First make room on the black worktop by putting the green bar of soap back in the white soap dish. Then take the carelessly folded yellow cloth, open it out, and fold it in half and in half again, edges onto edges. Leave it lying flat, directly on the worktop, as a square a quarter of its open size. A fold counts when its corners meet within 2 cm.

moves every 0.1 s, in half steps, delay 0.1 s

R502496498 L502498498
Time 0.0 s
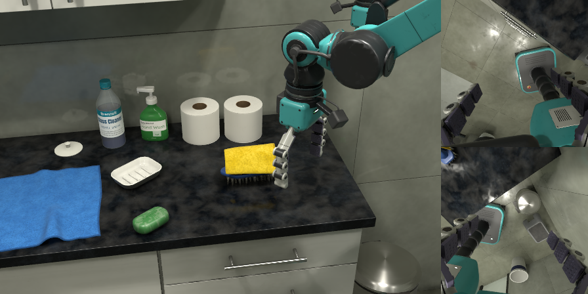C533 R588653577500600500560500580116e648544504 L535656464500600500560500580116e608538414

R502502498 L502502498
R502514498e496520502 L502514498e496518502
R502534498e496538504 L502534498e496536502
R502552498e496554504 L502552498e494552505
R500562498e495560507 L502564498e491558507
R500562498e495560507 L502562498e491558507
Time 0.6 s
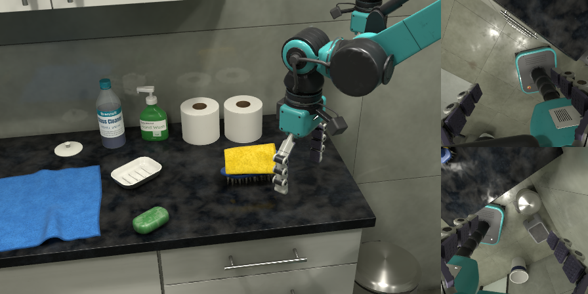C533 R588659577500600500560500580116e648550505 L535661463500600500560500580116e607545414

R502558498e496560504 L502558498e493558505
R502556498e498560502 L500556498e496558502
R502552498e498558502 L502552498e498558502
R502540498e502556498 L502540498e504556498
L502524500
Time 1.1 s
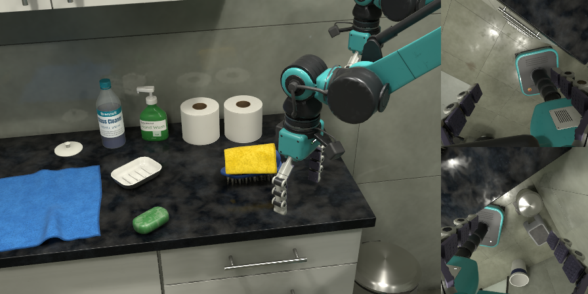C533 R588671577500600500560500580116e648561505 L535673463500600500560500580116e607556414

R502508498
hold
hold
hold
hold
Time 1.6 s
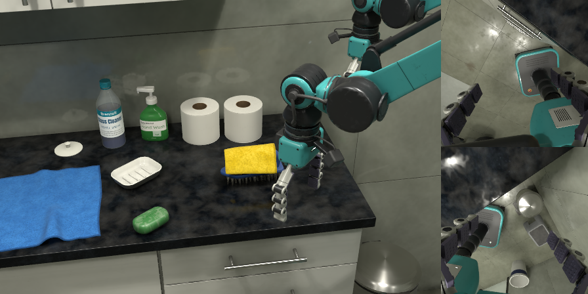C533 R588673577500600500560500580116e648564504 L535676464500600500560500580116e607558414

hold
L486500504502500502500
L469504512507502505500
L439508527511504511500
L412514540516504516496
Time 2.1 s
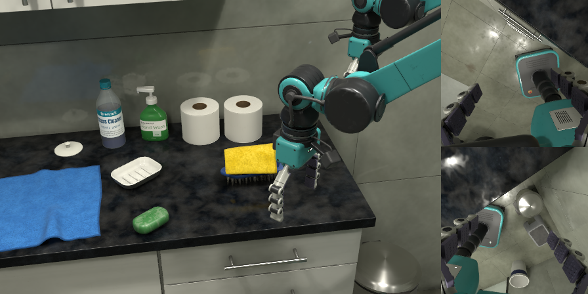C533 R588673577500600500560500580116e648564504 L531676465498600502561499579116e605559415

L389518551518506520500
L374522557521506522496
L366522560523506524500
L362522562523506526500
L360522562525506527500
